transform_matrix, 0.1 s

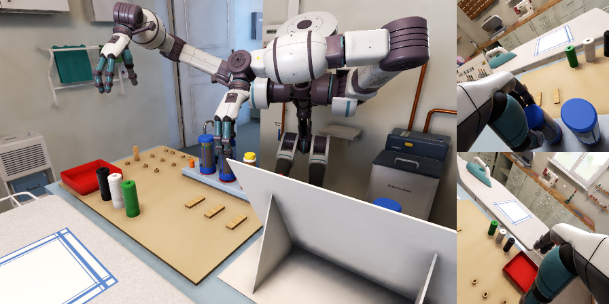R 664 -542 329, 0 0 -100, 100 0 0, 119, tips 21 -13 152, 30 130 154, 6 130 154. L 684 -134 162, 0 -1 -100, -99 -11 0, 47, tips 20 -22 153, 30 -91 155, 6 -88 154. Base. Camera 1444 192 479, -85 -36 -38, -38 92 -2
right matrix: 0.000 1.000 0.000 0.664 1.000 0.000 -0.002 -0.542 -0.002 0.000 -1.000 0.329; gripper: 0.119; thumb: 0.021 -0.013 0.152; index: 0.030 0.130 0.154; middle: 0.006 0.130 0.154
left matrix: 0.106 -0.994 -0.001 0.684 -0.994 -0.106 -0.007 -0.134 0.007 0.002 -1.000 0.162; gripper: 0.047; thumb: 0.020 -0.022 0.153; index: 0.030 -0.091 0.155; middle: 0.006 -0.088 0.154
base: 0.000 0.000 0.000

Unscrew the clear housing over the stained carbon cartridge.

right matrix: 0.000 1.000 0.000 0.664 1.000 0.000 0.000 -0.542 0.000 0.000 -1.000 0.328; middle: 0.006 0.130 0.155
left matrix: 0.376 -0.927 -0.001 0.684 -0.927 -0.376 0.005 -0.135 -0.005 -0.001 -1.000 0.161; gripper: 0.032; thumb: 0.023 -0.050 0.147; index: 0.029 -0.071 0.150; middle: 0.006 -0.078 0.151
